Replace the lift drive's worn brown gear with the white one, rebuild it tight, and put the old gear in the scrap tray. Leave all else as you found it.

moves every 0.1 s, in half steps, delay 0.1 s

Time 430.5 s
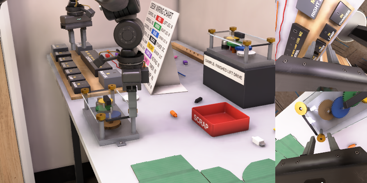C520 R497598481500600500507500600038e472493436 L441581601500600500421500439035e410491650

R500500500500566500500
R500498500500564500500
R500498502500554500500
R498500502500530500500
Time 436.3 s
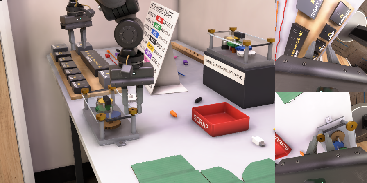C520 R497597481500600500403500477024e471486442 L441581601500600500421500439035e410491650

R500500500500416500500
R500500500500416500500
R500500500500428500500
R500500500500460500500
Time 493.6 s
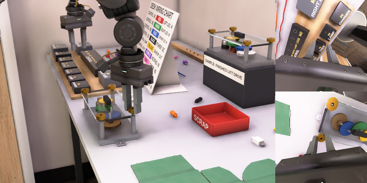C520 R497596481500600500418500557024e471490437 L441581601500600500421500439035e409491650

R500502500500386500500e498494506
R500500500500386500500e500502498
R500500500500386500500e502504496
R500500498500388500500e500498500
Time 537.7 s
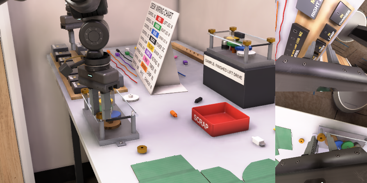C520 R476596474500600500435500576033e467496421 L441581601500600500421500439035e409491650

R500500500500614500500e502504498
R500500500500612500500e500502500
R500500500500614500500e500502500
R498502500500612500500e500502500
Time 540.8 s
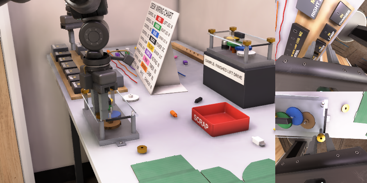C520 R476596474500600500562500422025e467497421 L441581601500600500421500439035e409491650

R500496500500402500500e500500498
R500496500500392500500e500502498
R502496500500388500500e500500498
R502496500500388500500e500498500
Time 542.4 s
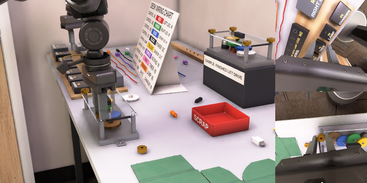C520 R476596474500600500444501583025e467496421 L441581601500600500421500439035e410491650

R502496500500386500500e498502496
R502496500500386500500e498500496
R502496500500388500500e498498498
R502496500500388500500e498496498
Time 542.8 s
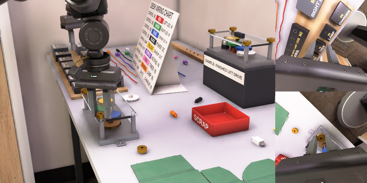C520 R476596474500600500401500517025e467497421 L441581601500600500421500439035e409491650

R502496500500386500500e498496498
R500496500500386500500e500496500
R500496500500390500500e500496500
R500496500500408500500e500496500
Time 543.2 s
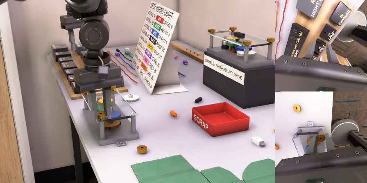C520 R476596474500600500419500441025e467496421 L441581601500600500421500439035e409491650

R500500500500434500500
R500500500500464500500
hold
hold
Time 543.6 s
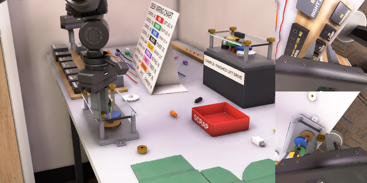C520 R476596474500600500459500409025e467496421 L441581601500600500421500439035e410491650

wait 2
R500498500
R500496500
R500494500
R500492500
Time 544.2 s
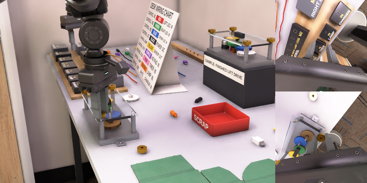C520 R476595474500600500459500409025e467496421 L441581601500600500421500439035e410491650

R500490500
R500490500
R500490500
R500490500
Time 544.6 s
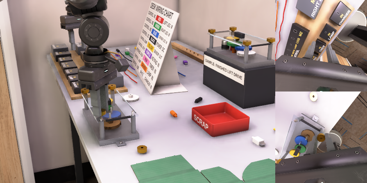C520 R476593474500600500458500409025e466494421 L441581601500600500421500439035e410491650

R500490500
R500492500
hold
R500498500
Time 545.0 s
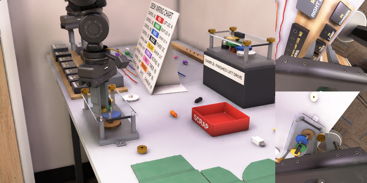C520 R477592474500600500458500409025e465493421 L441581601500600500421500439035e410491650

hold
hold
R500500494500506500500
R503500486500514500500
R506500475500524500500
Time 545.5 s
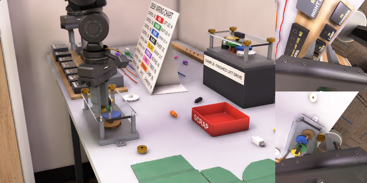C520 R477591473500600500456500410025e465493420 L441581601500600500421500439035e410491650

R509500467500530500500
R511500465500534500500
R511500465500534500500e486516469
R509502467500534500500
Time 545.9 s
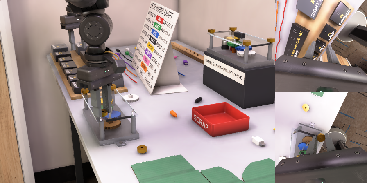C520 R479592466500600500438500422025e462495415 L441581601500600500421500439035e410491650

R509502467500534500500
R510504469500532500500e484502481
R510508469498532500500e487494487
R510520473498534498500e493504490
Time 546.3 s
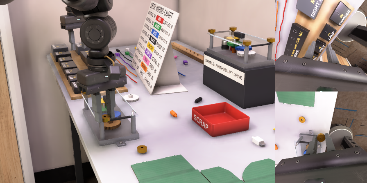C520 R481592460500600500421500438025e459497409 L441581601500600500421500439035e410491650

R508534477500534498500e501518490
R508544479500532500500e505528490
R507548481500530500500
R505556488500520500500
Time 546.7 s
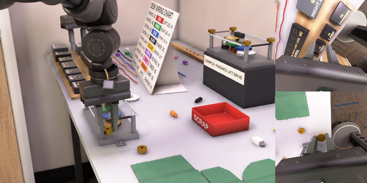C520 R483600455500600500409500459025e459500407 L441581601500600500421500439035e410491650

R502560494e517518513
R500554498500502500500e517510517
R498540500e513504517
R498520500e507502508
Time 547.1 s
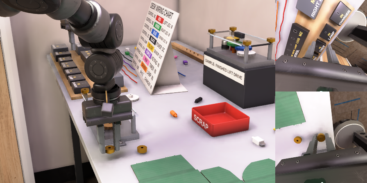C520 R483612454500600500406500465025e463505410 L441581601500600500421500439035e409491650

R498506500e502498502
hold
hold
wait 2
R500502500
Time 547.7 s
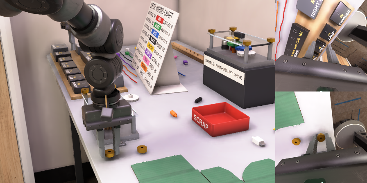C520 R483613454500600500406500465025e463504411 L441581601500600500421500439035e409491650

R500504500
R500506500
R500506500
R500506500
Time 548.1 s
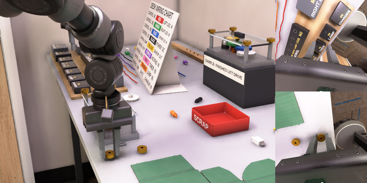C520 R483614454500600500406500465025e464505411 L441581601500600500421500439035e409491650

R500504500
R500504500
R500504500
R500506500e502496506
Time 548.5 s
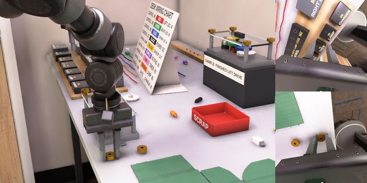C520 R483615454500600500406500465025e464506411 L441581601500600500421500439035e409491650

R500500500e500500498
hold
hold
hold
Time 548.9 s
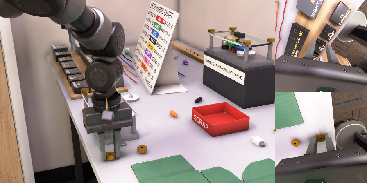C520 R483615454500600500406500465025e464506411 L441581601500600500421500439035e410491650

hold
hold
R498500500500500500515
R498500500500500500513
hold
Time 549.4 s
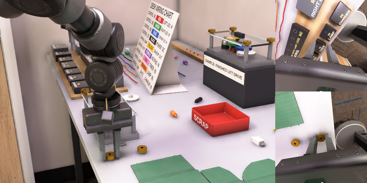C520 R483615454500600500406500465025e464506411 L441581601500600500421500439035e410491650

R500500500
hold
hold
R500488500
R500470500
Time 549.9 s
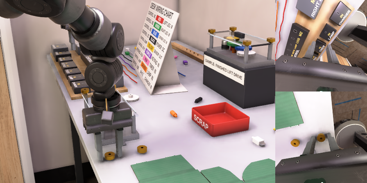C520 R483615454500600500406500465038e464506411 L441581601500600500421500439035e410491650

R500450500500504500500
R500436500500510500500
R500432500500518500500
R502438500500528500500
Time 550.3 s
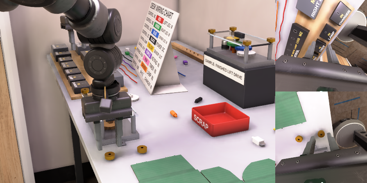C520 R483606454500600500405500468038e461500409 L441581601500600500421500439035e410491650

R502444502500532500500
R502446502500534500500
R502444500500534500500
R502442500500534500500
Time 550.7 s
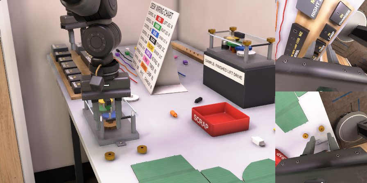C520 R483594454500600500401500489038e456494408 L441581601500600500421500439035e410491650

R502444500500534500500e482476497
R506446502500534500500e484478501
R506452502500530500500e486480503
R502462502498524502500e490482505
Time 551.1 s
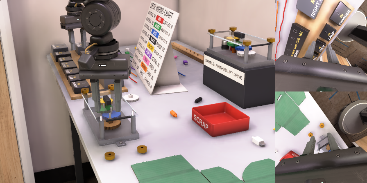C520 R484582454501600501401501514038e452488407 L441581601500600500421500439035e410491650

R500474502500516500500
R500488502500506500500
hold
hold
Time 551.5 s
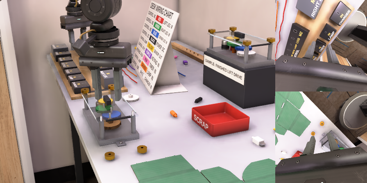C520 R484576454500600500403500525038e450486407 L441581601500600500421500439035e409491650

hold
hold
R498500498500502500500
R500498496500504500500
R499496492502510500500
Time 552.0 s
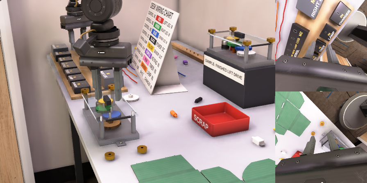C520 R484576454500600500403500525038e450486407 L441581601500600500421500439035e409491650

R499496488502514500500
R497496484504518498500e482500481
R496494480504524498500e476500478
R496494476506530500500e474504474
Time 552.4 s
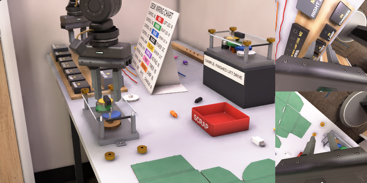C520 R484576452501600502406500534038e448486405 L441581601500600500421500439035e409491650

R496494474508534499500e472510470
R494494472508538499500e467512466
R492498473510542501500e465516463
R490500475512544503500e463522461
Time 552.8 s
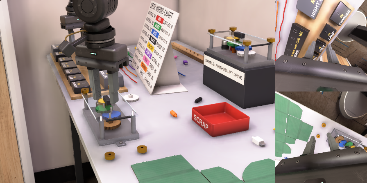C520 R483574446503600507419498559038e440489396 L441581601500600500421500439035e409491650

R488500477514546503500e461526459
R486504479516550505500e461532459
R487508483519552507500e463538459
R487512489521554508500e465546461
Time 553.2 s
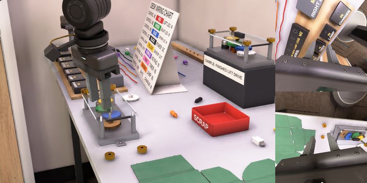C520 R481575442504599516440490579038e434493390 L441581601500600500421500439035e409491650

R486516497521554512500e467554462
R487518507523554514500e471560468
R487520517525554518500e478566470
R488520527528552522500e484570473
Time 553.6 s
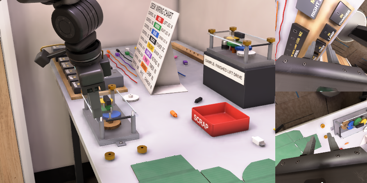C520 R478578441505595530476472593038e427505382 L441581601500600500421500439035e409491650

R489522537528550524500
R492520549528546528500e503578488
R493516559528542530500e512578495
R493514571529540534500e520580502
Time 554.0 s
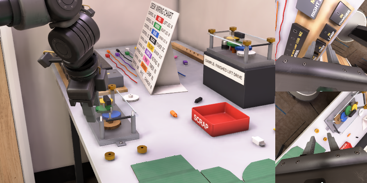C520 R476582448503588547515453587038e425520378 L441581601500600500421500439035e409491650

R496508581527536536500e533576509
R495504587523532538500e542572519
R495496595519526539500e552562530
R492490601517522541500e561556537
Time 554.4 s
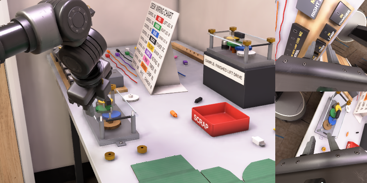C520 R475584464496578563549447569038e431536380 L441581601500600500421500439035e409491650

R488482601513518541500e568542545
R484478602507516542500e570532551
R482474600501512540500e575516558
R479470596497510538500e577502562
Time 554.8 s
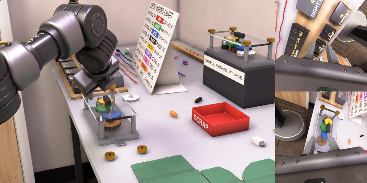C520 R472580487482568571574462555038e449546392 L441581601500600500421500439035e410491650

R475466592491508537500e578488568
R471468585487506533500e576476570
R470468577480506530500e570460573
R469470567476508526500e566450573
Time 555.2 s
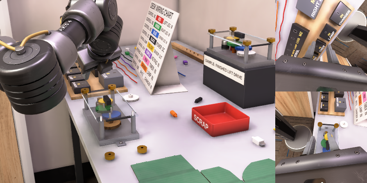C520 R468575504470567568583483553038e461543403 L441581601500600500421500439035e409491650

R468470559472510522500e558440574
R470474551467512519500e548428574
R473478540465514513500e540420571
R476480532465516509500e530416570
